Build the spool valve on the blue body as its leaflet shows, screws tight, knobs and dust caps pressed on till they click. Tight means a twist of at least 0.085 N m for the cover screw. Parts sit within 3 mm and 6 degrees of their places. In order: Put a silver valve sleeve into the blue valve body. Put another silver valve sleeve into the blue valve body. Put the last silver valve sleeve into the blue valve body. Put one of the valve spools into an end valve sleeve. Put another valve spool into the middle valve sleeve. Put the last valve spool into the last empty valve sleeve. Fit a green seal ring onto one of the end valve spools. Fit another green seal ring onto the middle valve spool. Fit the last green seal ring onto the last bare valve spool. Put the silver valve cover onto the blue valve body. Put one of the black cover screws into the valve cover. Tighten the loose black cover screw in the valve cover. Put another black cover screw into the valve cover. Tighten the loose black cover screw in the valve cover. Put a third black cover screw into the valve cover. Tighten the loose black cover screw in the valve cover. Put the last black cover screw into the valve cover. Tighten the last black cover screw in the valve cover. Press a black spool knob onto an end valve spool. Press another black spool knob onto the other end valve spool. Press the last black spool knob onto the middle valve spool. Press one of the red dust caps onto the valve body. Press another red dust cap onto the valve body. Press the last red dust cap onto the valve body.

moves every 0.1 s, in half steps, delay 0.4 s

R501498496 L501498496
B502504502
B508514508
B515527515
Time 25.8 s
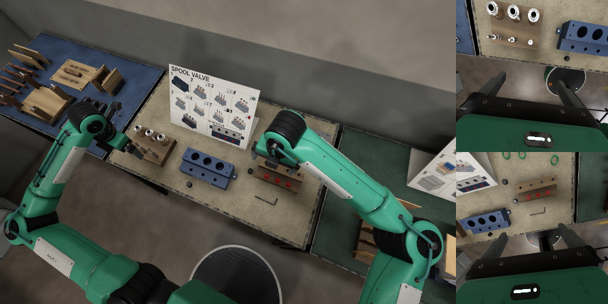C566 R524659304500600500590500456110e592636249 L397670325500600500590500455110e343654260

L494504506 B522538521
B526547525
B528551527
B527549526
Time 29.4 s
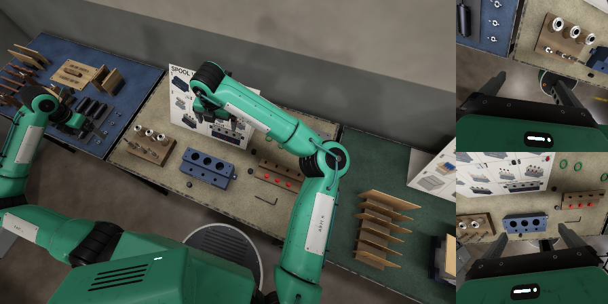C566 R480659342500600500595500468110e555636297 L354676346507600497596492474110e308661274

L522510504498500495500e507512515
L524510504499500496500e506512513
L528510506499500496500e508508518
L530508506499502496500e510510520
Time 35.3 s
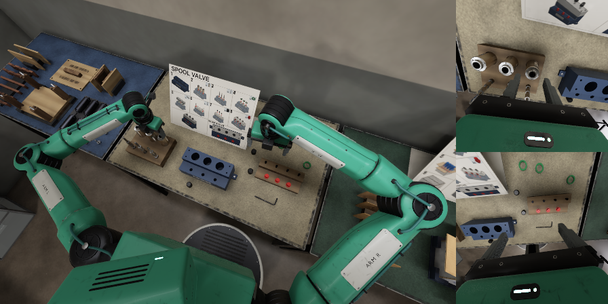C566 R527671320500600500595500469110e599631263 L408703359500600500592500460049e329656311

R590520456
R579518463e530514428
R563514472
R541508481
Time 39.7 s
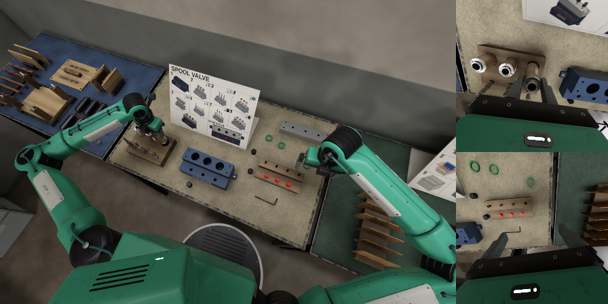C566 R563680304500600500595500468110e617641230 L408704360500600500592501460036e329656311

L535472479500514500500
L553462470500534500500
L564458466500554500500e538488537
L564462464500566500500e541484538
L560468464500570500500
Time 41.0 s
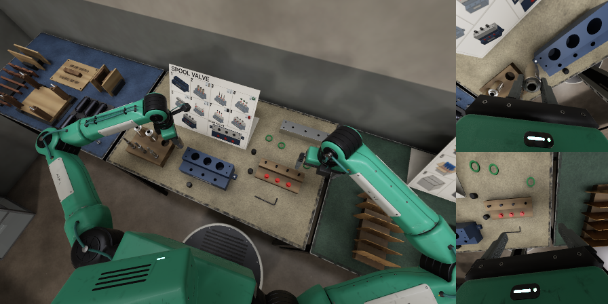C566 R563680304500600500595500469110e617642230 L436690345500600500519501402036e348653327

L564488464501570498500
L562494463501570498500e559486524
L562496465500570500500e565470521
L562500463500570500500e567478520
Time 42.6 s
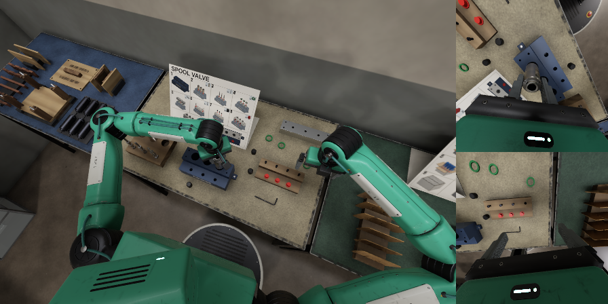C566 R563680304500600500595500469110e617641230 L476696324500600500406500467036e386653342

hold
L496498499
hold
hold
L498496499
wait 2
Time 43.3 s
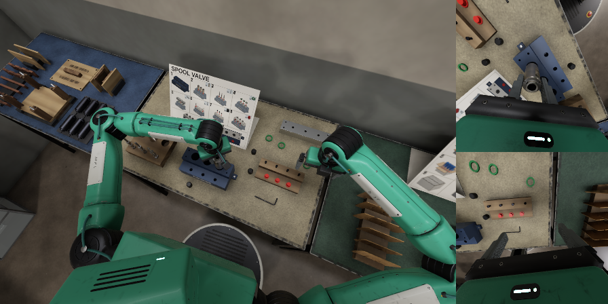C566 R563680304500600500595500468110e617641230 L476696324500600500406500466036e386653342

L499500497
L497504497
L497506497
L498508499
L498508499
L498508499
L499508497
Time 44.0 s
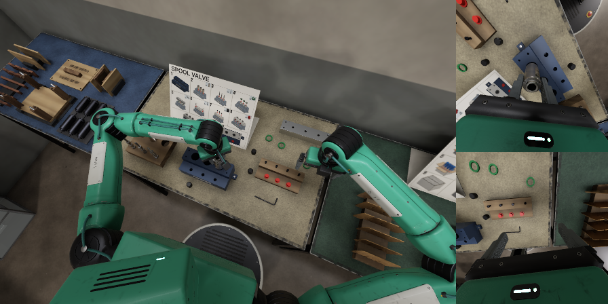C566 R563680304500600500595500468110e617641230 L476697324500600500406500466036e386654342

L499506497
hold
hold
hold
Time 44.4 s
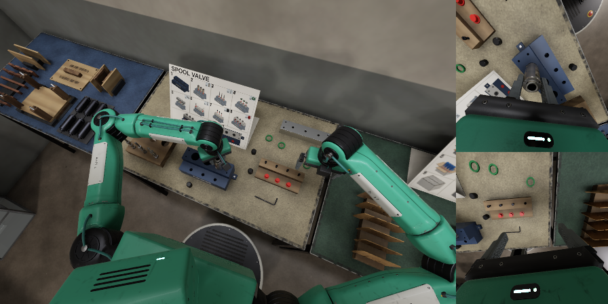C566 R563680304500600500595500468110e617641230 L476700324500600500406500466036e386655342

L496508499
L496518499
L498528499
L498532499
L499536497
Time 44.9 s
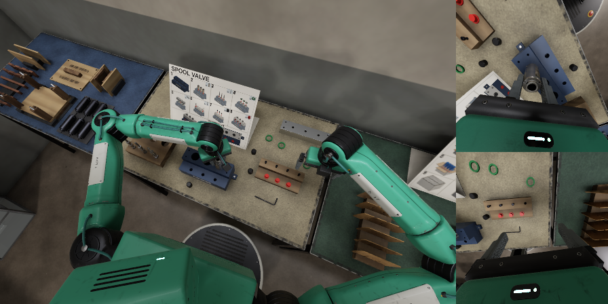C566 R563680304500600500595500468110e617641230 L476701324500600500406500466036e385656342

L499534497
L497528497
L499520497e498508499
L499512497e500502500
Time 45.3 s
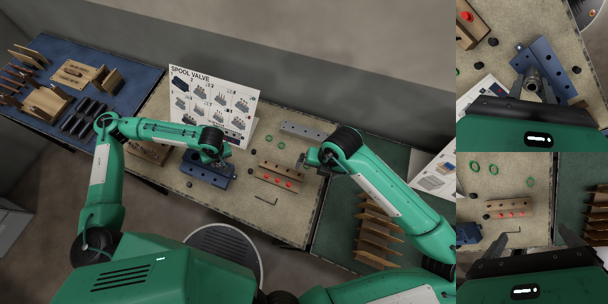C566 R563680304500600500595500468110e617641230 L476708324500600500406500466036e385660341

L498504499
L498500499
hold
hold
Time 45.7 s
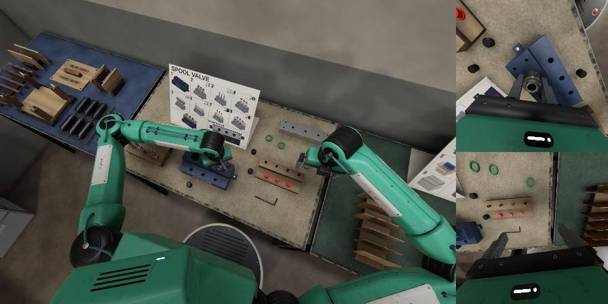C566 R563680304500600500595500469110e617641230 L476714324500600500406500466036e385662341

L496502499500500500515
L496502499500500500510
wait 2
L499486497
L499466497
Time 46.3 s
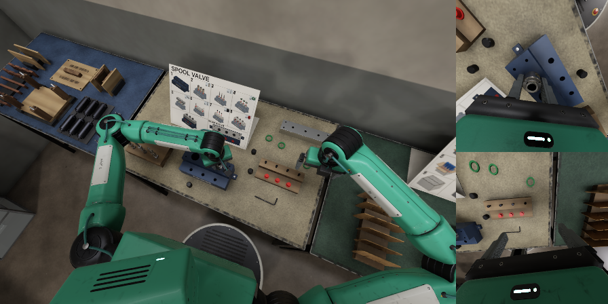C566 R563680304500600500595500468110e617641230 L476714324500600500406500466045e385662341

L496448499500500500503
L493440502
L475446510500492500500
L448464526500478500500
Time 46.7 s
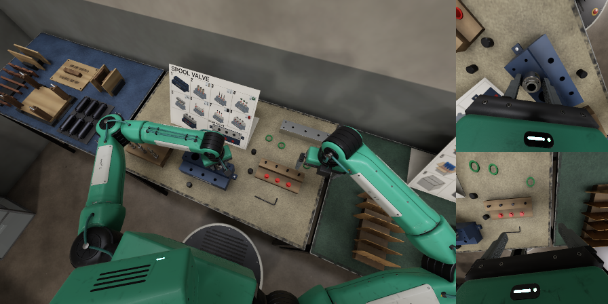C566 R563680304500600500595500468110e617641230 L476713324500600500406500466046e385661341

L425480537500460500500
L414490543500444500500e411494474
L412496543500434500500e409494469
L415498541500430500500e412496466
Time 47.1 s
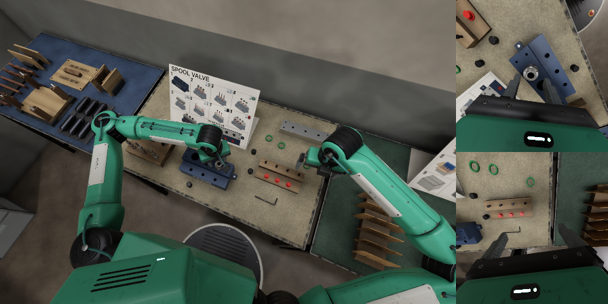C566 R563680304500600500595500469110e617641230 L473701325500600500407500462049e379656340

Re499502502 L415498540500430500500e423498461
L417496542500430500500
L417496542500430500500
L417500542499430502500
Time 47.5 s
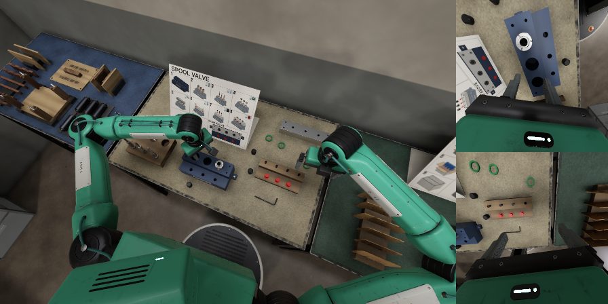C566 R563680304500600500595500468110e617641230 L455700334500600500431500428049e360655334

L417494542499430502500
L417492542502432501500
L415492541502432501500
L415490541500432500500e455488460
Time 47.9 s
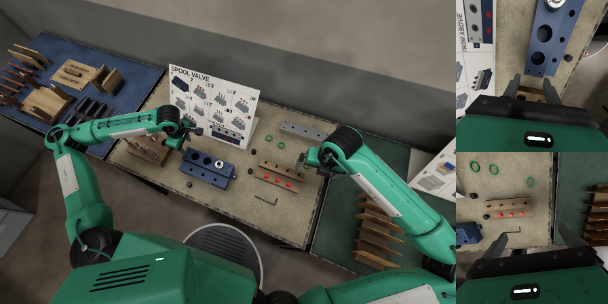C566 R563680304500600500595500468110e617641230 L437700344501600500477500403049e345654325

L415490541500430500500
L417488542500430500500
L417494540500438500500
L420500539499450502500
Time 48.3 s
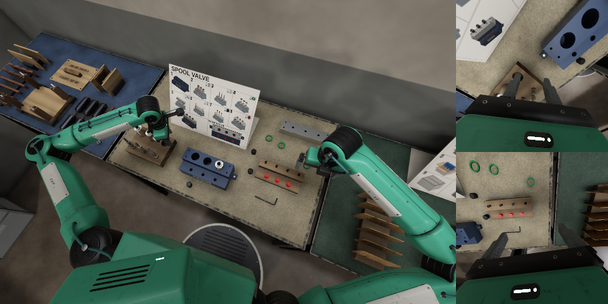C566 R563680304500600500595500468110e617641230 L419698353500600500528500404049e333653315

L433510531501466503500
L459522519502482501500
L480528508
L493522502500498500500
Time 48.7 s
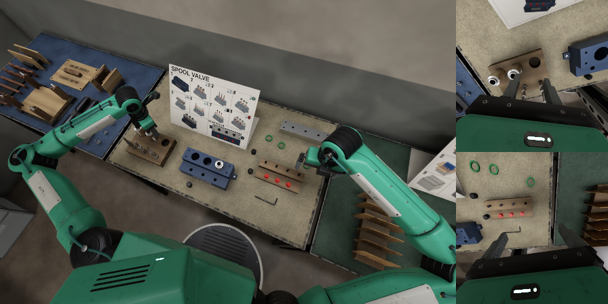C566 R563680304500600500595500468110e617641230 L401697362501600500569499428049e326653307

L500512500
L501506498
hold
hold
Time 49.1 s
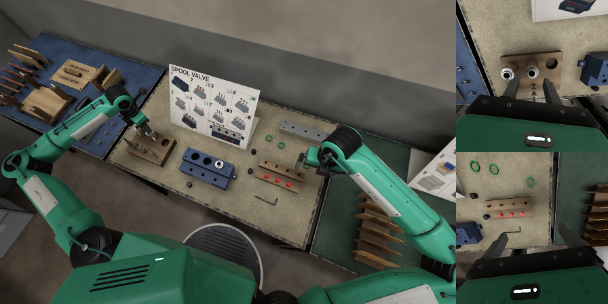C566 R563680304500600500595500468110e617641230 L393702366500600500577500437049e323654305

L501498498
hold
hold
hold
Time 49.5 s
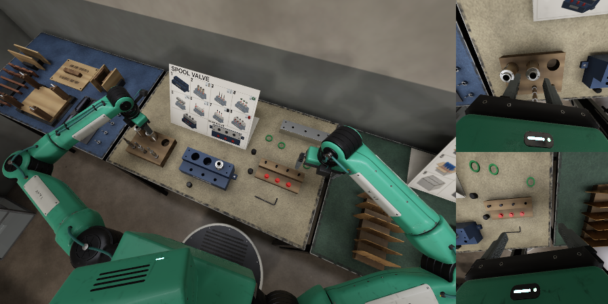C566 R563680304500600500595500469110e617641230 L393703366500600500578500437049e323654305

hold
L503498497
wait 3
L501510496
L502524494
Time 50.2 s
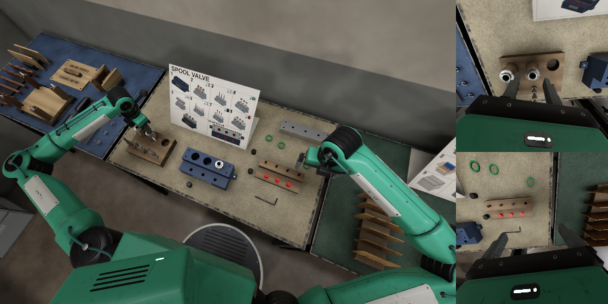C566 R563680304500600500595500468110e617641230 L394704366500600500578500437049e324654305

L501536496
L499540497
L499534497
L499524497502500501500
